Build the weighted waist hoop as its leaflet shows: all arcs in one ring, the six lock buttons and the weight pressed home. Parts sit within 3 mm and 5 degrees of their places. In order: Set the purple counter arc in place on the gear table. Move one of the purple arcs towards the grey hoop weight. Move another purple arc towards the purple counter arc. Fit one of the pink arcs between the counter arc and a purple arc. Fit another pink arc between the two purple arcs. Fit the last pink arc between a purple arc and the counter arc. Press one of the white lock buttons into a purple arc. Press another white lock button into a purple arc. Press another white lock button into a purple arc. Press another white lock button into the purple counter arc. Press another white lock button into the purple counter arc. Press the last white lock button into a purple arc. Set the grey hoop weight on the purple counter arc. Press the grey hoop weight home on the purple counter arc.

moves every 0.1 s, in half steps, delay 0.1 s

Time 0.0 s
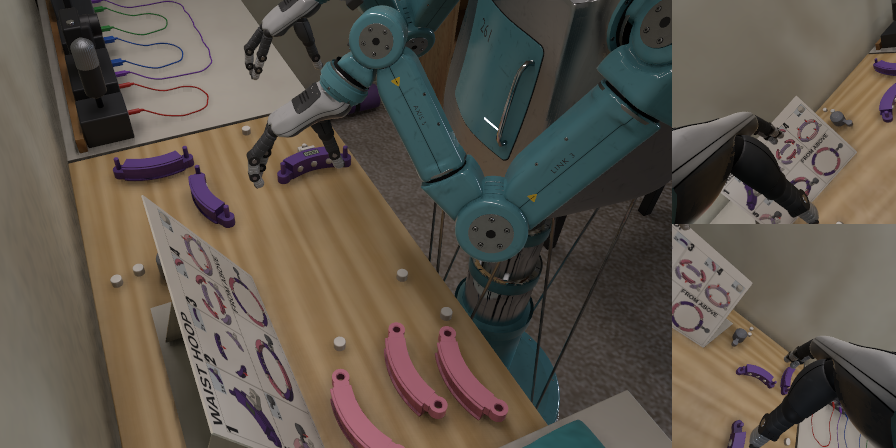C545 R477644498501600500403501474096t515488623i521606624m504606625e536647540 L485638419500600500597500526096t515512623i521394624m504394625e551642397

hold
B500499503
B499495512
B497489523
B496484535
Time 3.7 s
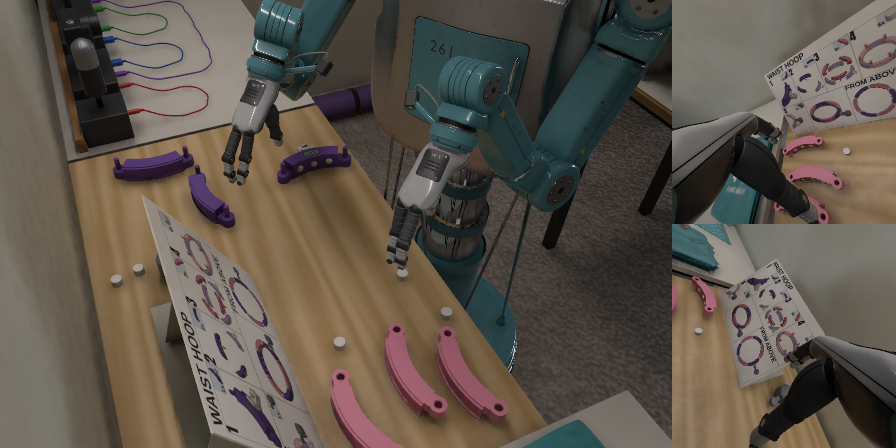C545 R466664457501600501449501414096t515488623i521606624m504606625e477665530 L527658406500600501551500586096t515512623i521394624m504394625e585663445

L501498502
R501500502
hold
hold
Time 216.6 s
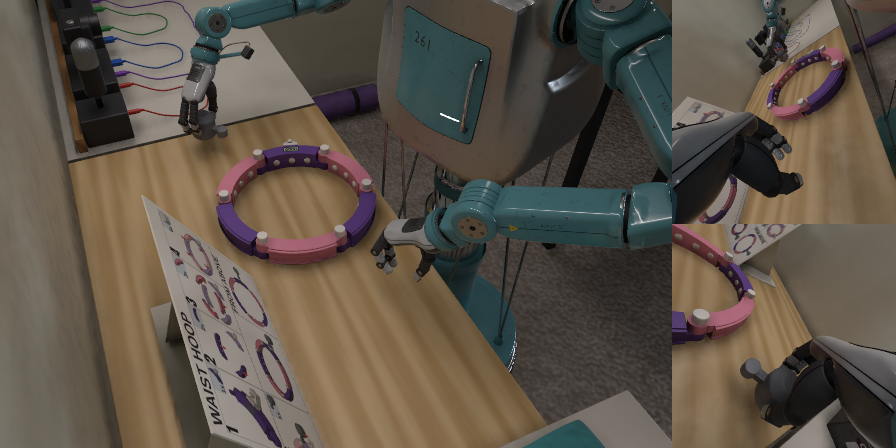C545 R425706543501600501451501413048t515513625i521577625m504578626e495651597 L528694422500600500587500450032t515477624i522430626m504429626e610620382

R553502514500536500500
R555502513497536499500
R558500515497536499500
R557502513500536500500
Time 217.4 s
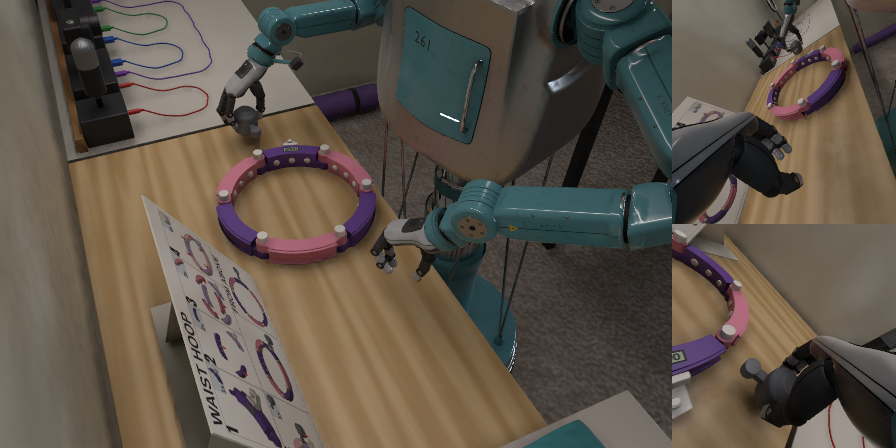C545 R448707548501600499413500450048t515513625i521577625m504578626e530658597 L528694422500600500587500450032t515477624i522430626m504429626e610620382

R559502514500534500500e586500467
R561504513500536500500e577486479
R561506512500534500500e572478487
R552506506500528500500e558478489
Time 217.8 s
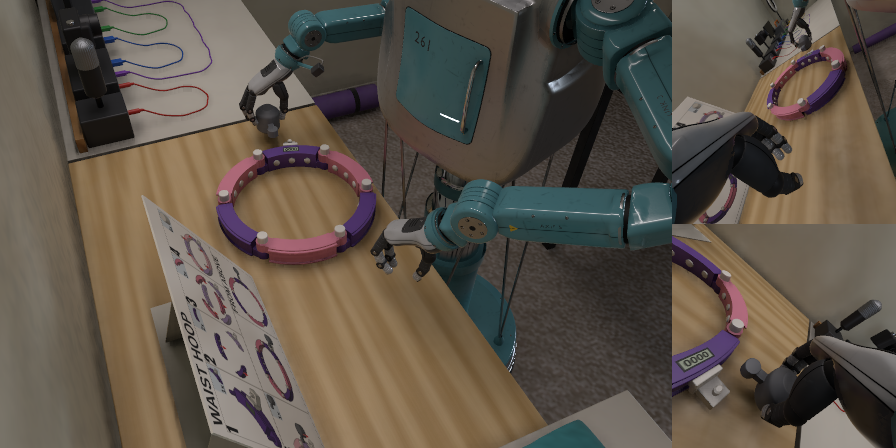C545 R461708551500600498403500475048t515513625i521577625m504578626e548658590 L528694422500600500587500450032t515477624i522430626m504429626e610620382

R544504500500520500500e544480492
R531504498499512498500e528484497
R521502499499508498500e517488501
R513502500e506490506
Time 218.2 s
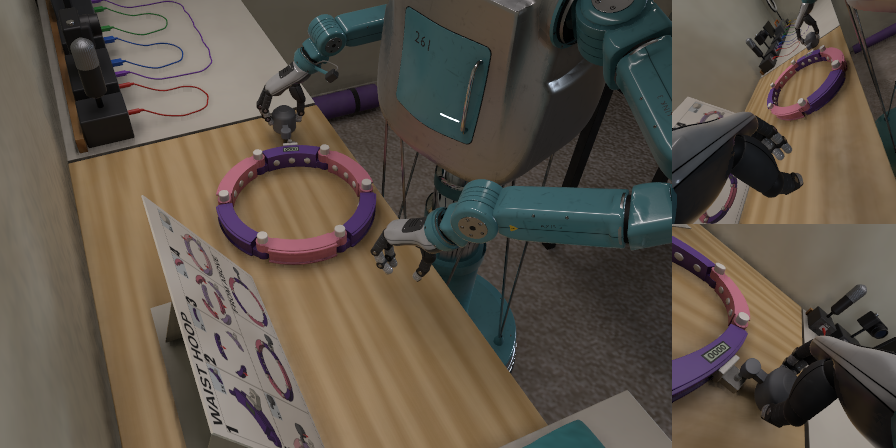C545 R469709552500600498401500488048t515513625i521577625m504578626e558654588 L528694422500600500587500450032t515477624i522430626m504429626e610620382

Re500492513
R503500501500500500500
hold
R500498500
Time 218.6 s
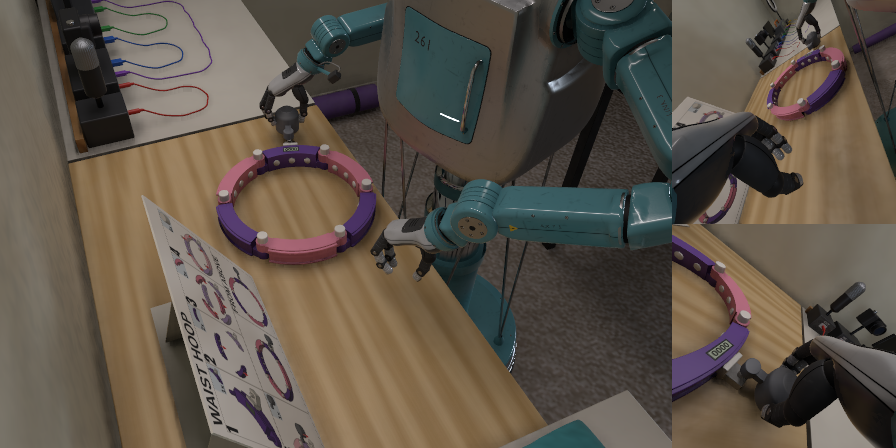C545 R471709552500600498401500489048t515513625i521577625m504578626e559652590 L528694422501600500587500450032t515477624i522430626m504429626e610620382

hold
hold
R501502496e494498508
R502504493500498500500e490496514
R503504495e487496513
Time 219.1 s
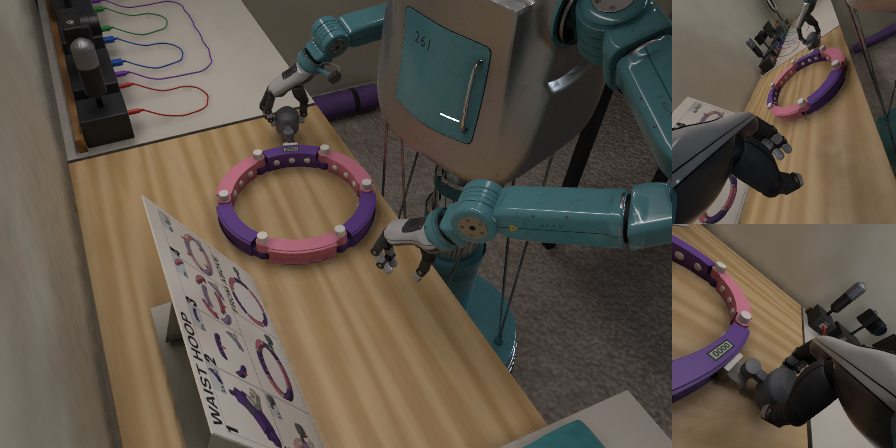C545 R471710551500600498401500489048t515513625i521577625m504578626e558652590 L528694422500600500587500450032t515477624i522430626m504429626e610620382

R501502497e488494515
R502502499499500498500e488494515
Re488494515
hold
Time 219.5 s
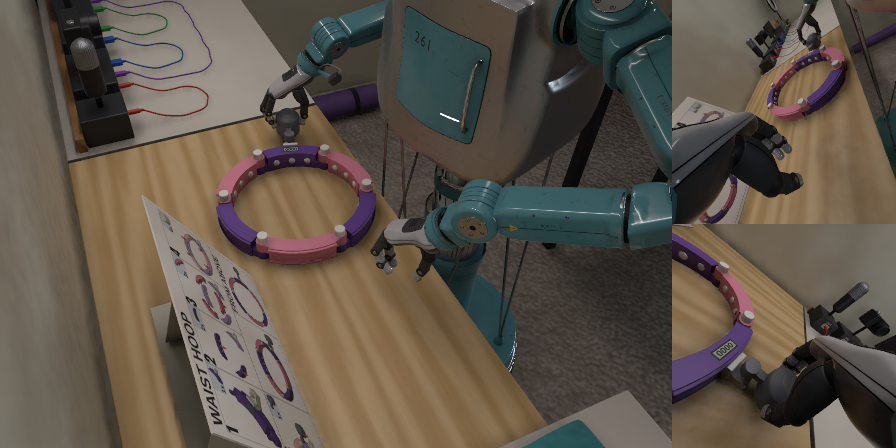C545 R471710551501600498401501488048t515513625i521577625m504578626e556651593 L528694422500600500587500450032t515477624i522430626m504429626e610619382

hold
hold
R500500500502498499500e490496509
R498502501e484494516
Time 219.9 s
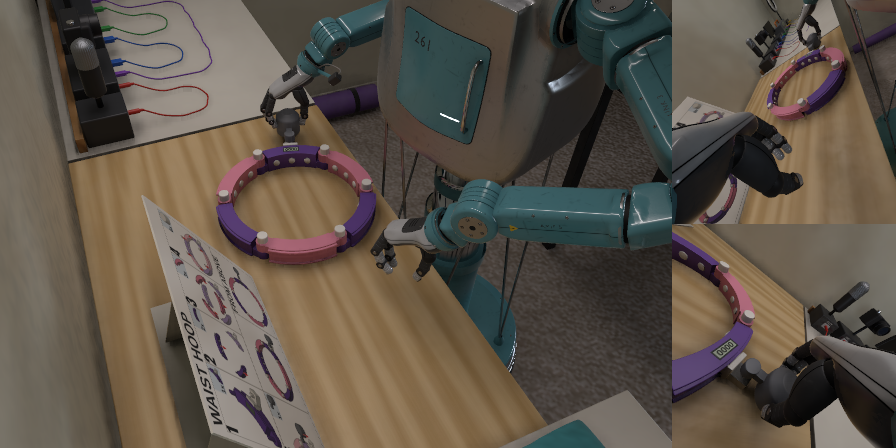C545 R471710551501600498401501488048t515513625i521577625m504578626e555651594 L528694422500600500587500450032t515477624i522430626m504429626e610620382

hold
R500504500
R500506500500498500500
R500506500
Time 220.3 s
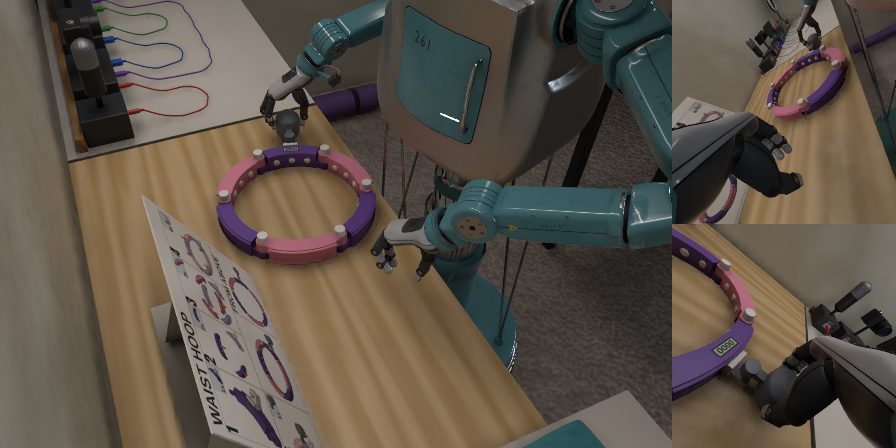C545 R471711551502600499401502487048t515513625i521577625m504578626e554650596 L528694422500600500587500450032t515477624i522430626m504429626e610619382

R500504500
R500506500
R500506500
R500506500e492498507
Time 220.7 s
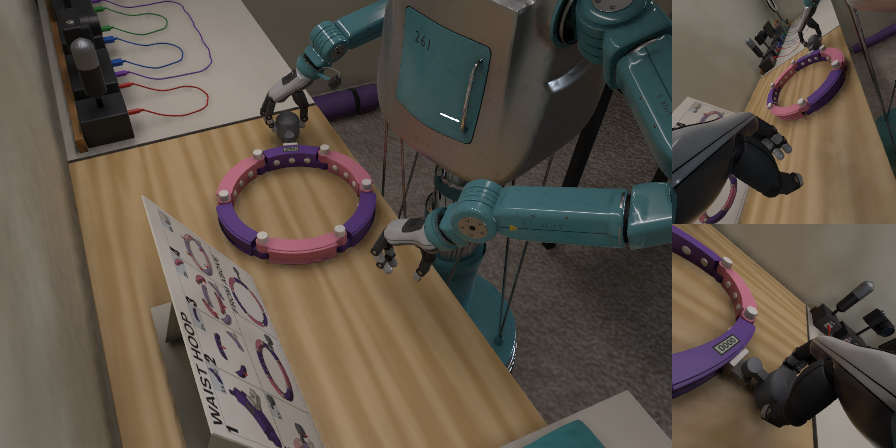C545 R471713551502600499401501486048t515513625i521577625m504578626e553650596 L528694422500600500587500450032t515477624i522430626m504429626e610619382

Re490496509
hold
R500500500i499494500m501495499
hold
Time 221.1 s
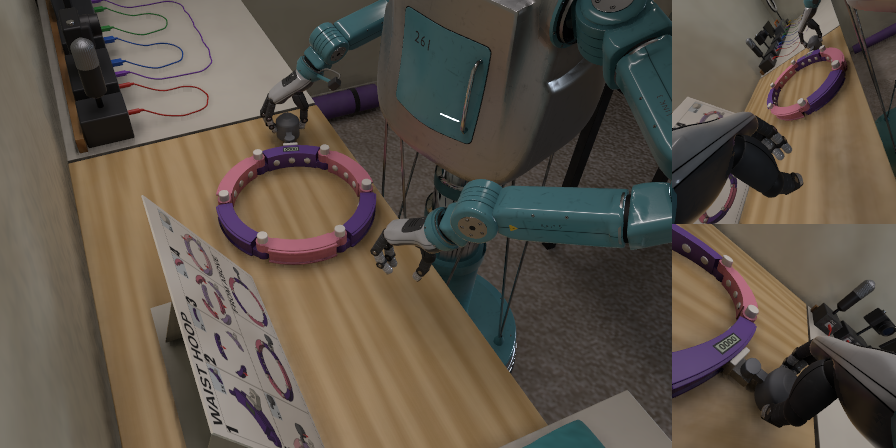C545 R471714551502600499401501487048t515513625i521577625m504578626e552650597 L528694422500600500587500450032t515477624i522430626m504429626e610620382

hold
R502500499
R502502499t500509499i499495499m500496499
Rt500508499
Ri500496499
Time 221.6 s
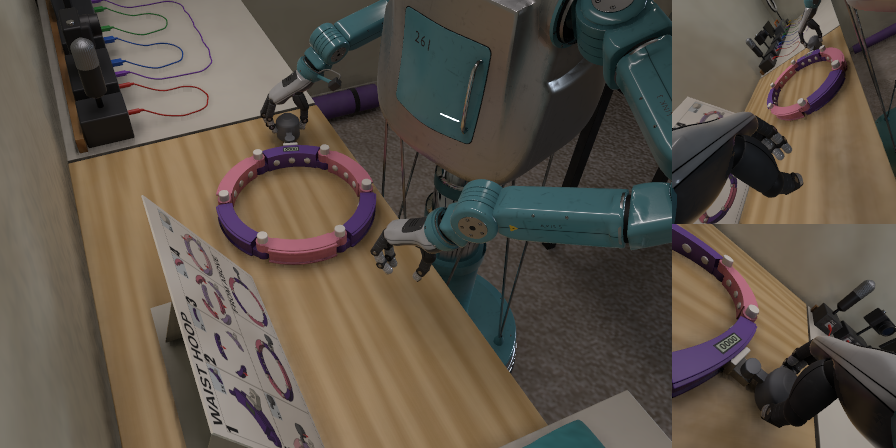C545 R471714551501600499401501486049t515513625i520577626m504578626e552650597 L528694422500600500587500450032t515477624i522430626m504429626e610619382

Ri500495499
Rt501511499i500494499
Rt501513499i500493499m501495499
R500502500t500506500i500496500m500498500
Rt500499500i500501500m499500500
Rm500501500
Rt500498500i500502500m500502500
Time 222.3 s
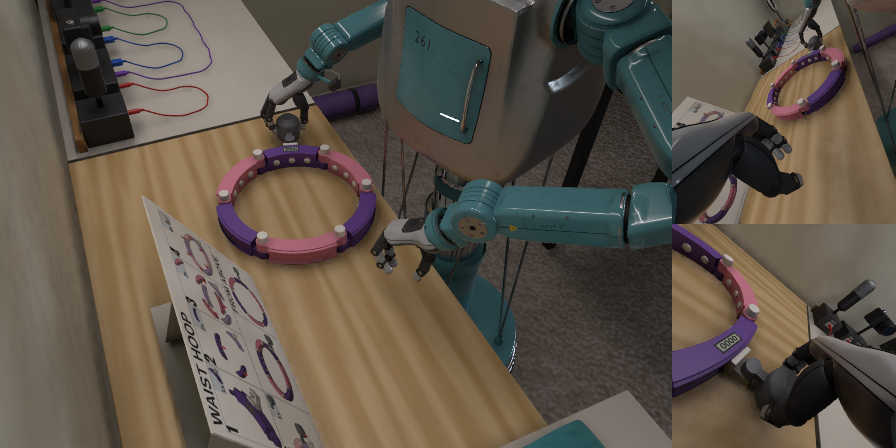C545 R471714551502600499401501487050t515512625i521578625m504578626e552650597 L528694422500600500587500450032t515477624i522430626m504429626e610620382

Rt500498500i500502500m501502500
Rt500497500i500503500m500503500
Rt500494500i500508500m500508500
Rt500496500
hold
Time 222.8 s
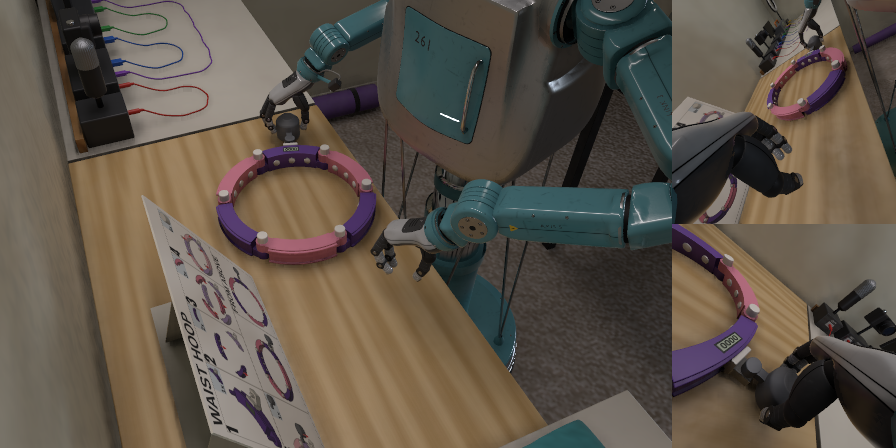C545 R471714551502600499401501486058t515509625i521582625m504582626e552650597 L528694422500600500587500450032t515477624i522430626m504429626e610620382

hold
hold
hold
R502494487
R504486473
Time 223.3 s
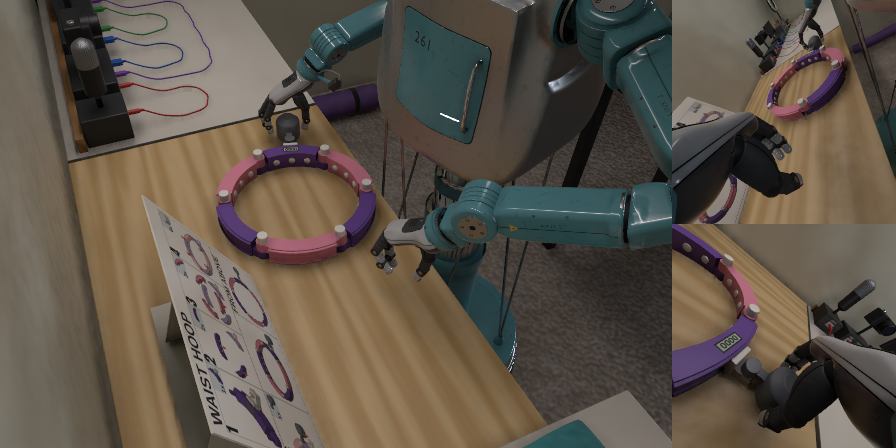C545 R471714551502600499401501486065t515507625i521587625m504587626e552650597 L528694422500600500587500450032t515477624i522430626m504429626e610620382

R506480460502500499500e495518485
R508478453e482518491
R506482456e482518491
R504488467e491518484
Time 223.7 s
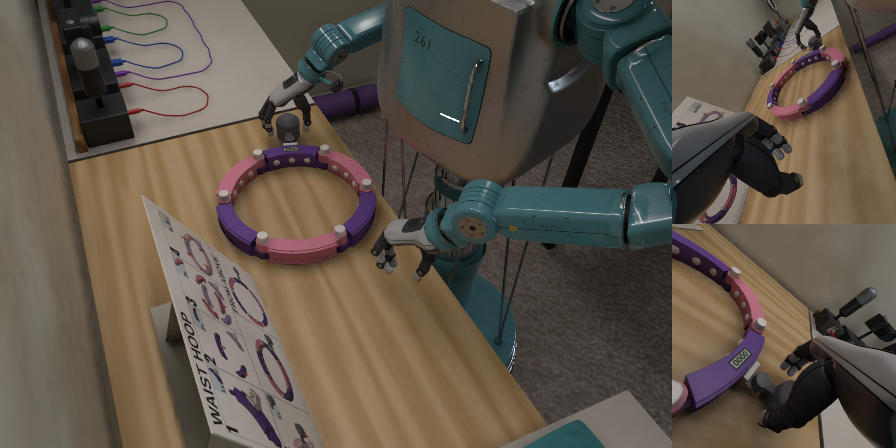C545 R472710543502600499401502486065t515507625i521587625m504587626e551653594 L528694422500600500587500450032t515477624i522430626m504429626e610620382

R502494480502500499500e498512486
R503498489e499506492
Re499502496
hold
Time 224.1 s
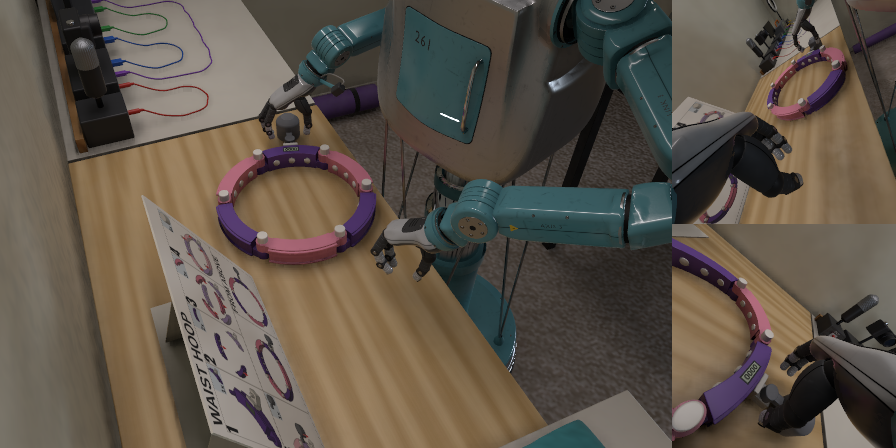C545 R473709539502600500401502487065t515507625i521587625m504587626e550656592 L528694421500600500587500450032t515477624i522430626m504429626e610619382

hold
Rt500503500i500497500m500497500
Rt500505500i500495500m500495500
hold
Rt500504500i501495500m500495500
Rt500504500i501495500m500495500
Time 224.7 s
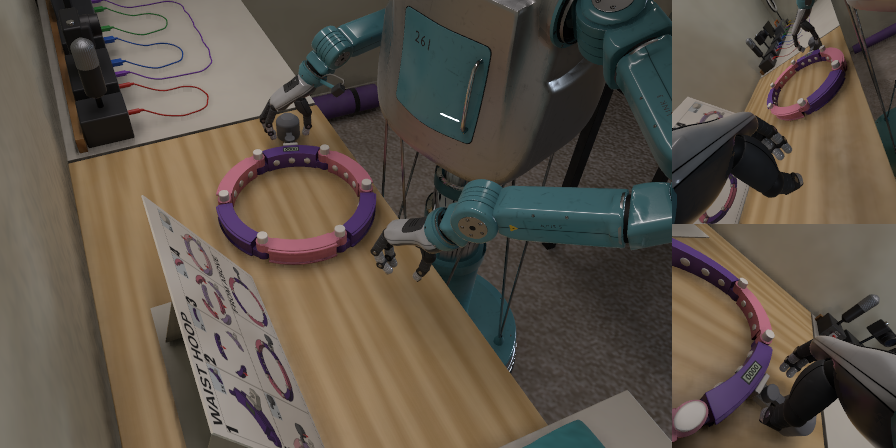C545 R473709538502600500401502487059t515510625i521584625m504584626e550656592 L528694422500600500587500450032t515477624i522430626m504429626e610619382

Rt500504500i500495500m500495500
Rt500504500i500495500m500494500
Rt500504500i500495500m500494500
Rt500504500i500495500m500494500
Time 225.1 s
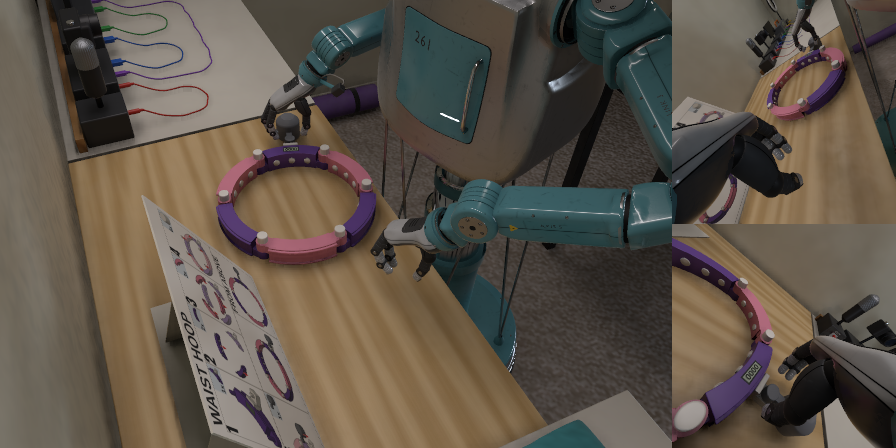C545 R473709538502600500401502487047t515514625i521577625m504578626e550656592 L528694422500600500587500450032t515477624i522430626m504429626e610619382

Rt500504500i500495500m500494500
Rt500504500i500495500m500494500
Rt500505500i500495500m500494500
Rt500505500i500495500m500494500
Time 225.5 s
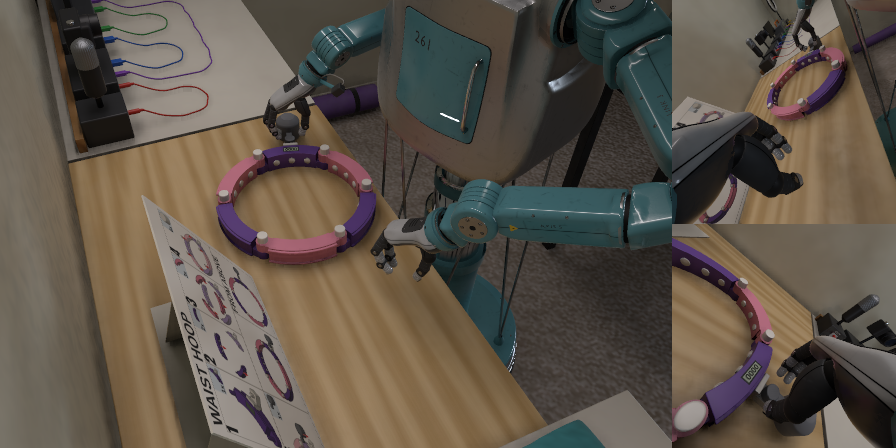C545 R473709538502600500401502486036t515519625i521571625m504570626e550656592 L528694422500600500587500450032t515477624i522430626m504429626e610619382

Rt500505500i500495500m500494500
Rt500505500i500495500m500494500
Rt500505500i500495500m500494500
Rt500505500i500495500m500494500
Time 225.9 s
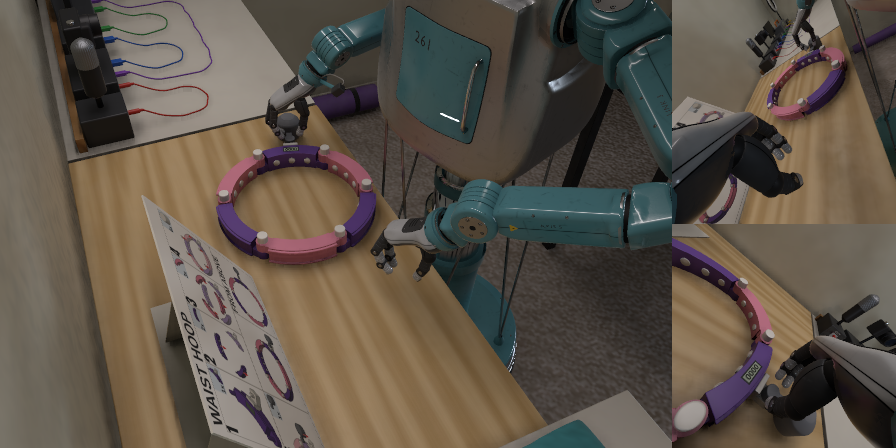C545 R473709538502600500401502486026t515524625i521566625m504564626e550656592 L528694422500600500587500450032t515477624i522430626m504429626e610619382

Rt500506500i500495500m500494500
Rt500506500i500495500m500494500
Rt500506500i500495500m500494500
Rt500506500i500495500m500495499
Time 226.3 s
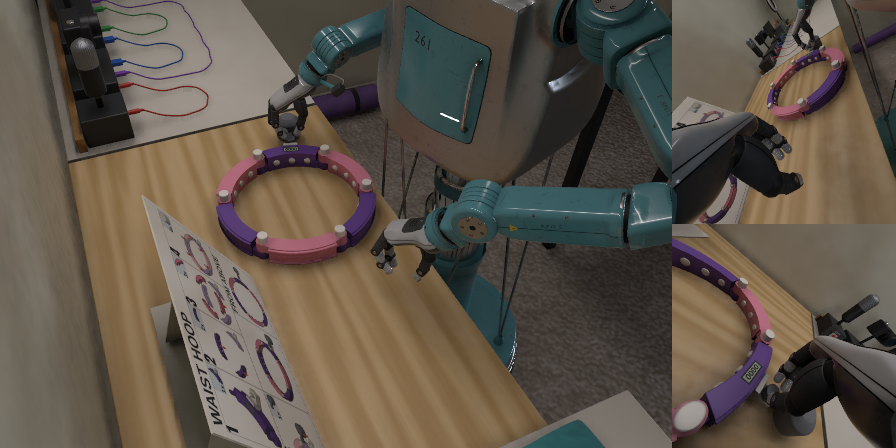C545 R473709538502600500401502487011t515531625i521559626m504556626e550656592 L528694422500600500587500450032t515477624i522430626m504429626e610619382

Rt500506500i500494500
Rt500506500i500494500
Rt500506500
Ri500498499
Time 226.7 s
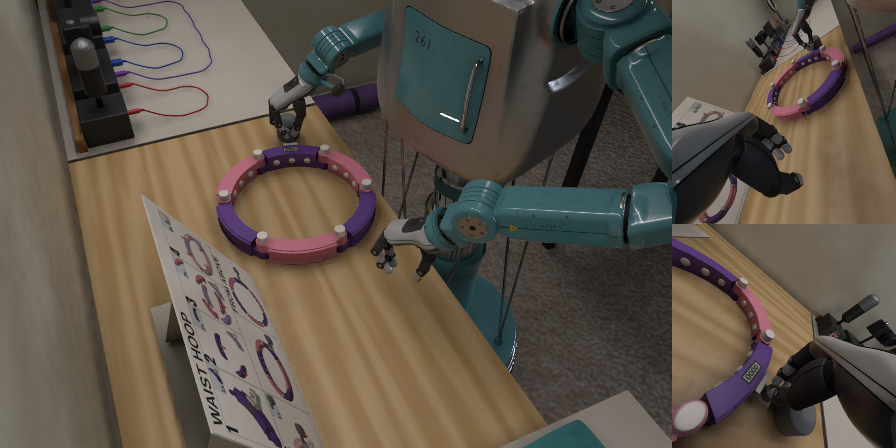C545 R473709538502600500401502487000t515538625i521553626m504551625e550656592 L528694422500600500587500450032t515477624i522430626m504429626e610619382

Rt500508497i499494497m500497499
Rt501516494i499489496m500495498
Rt502517492i499488495m500494497
Rt501508497i499493497m500498499
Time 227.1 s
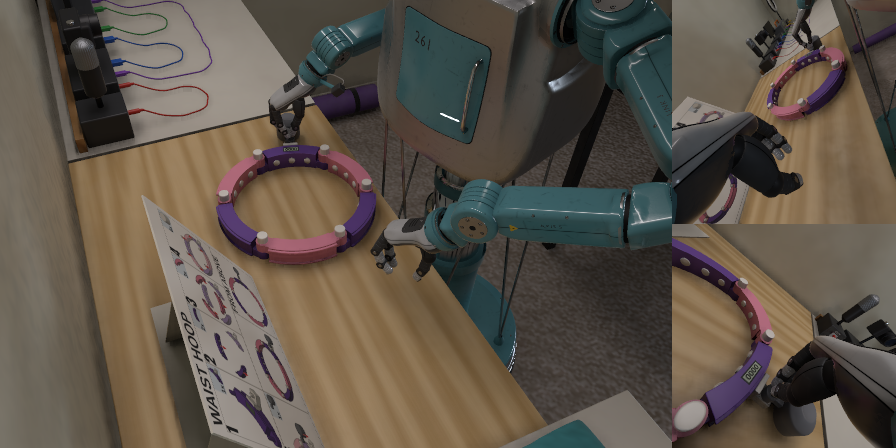C545 R473709538502600500401502487000t515542624i521551625m504549625e550656592 L528694422500600500587500450032t515477624i522430626m504429626e610619382

Rt501502499i499498499m500501500
Rt501501499
R500502500
R500508500m500499500
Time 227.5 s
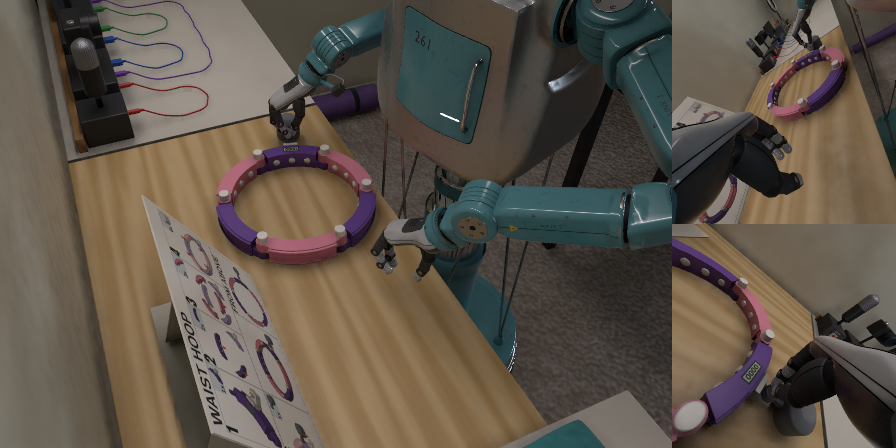C545 R473709538502600500401502487000t515542624i521551626m504550625e550656592 L528694422500600500587500450032t515477624i522430626m504429626e610619382

R500512500i500498499
R500510500
R500510500
R502512499t501507498i500496498m500499499
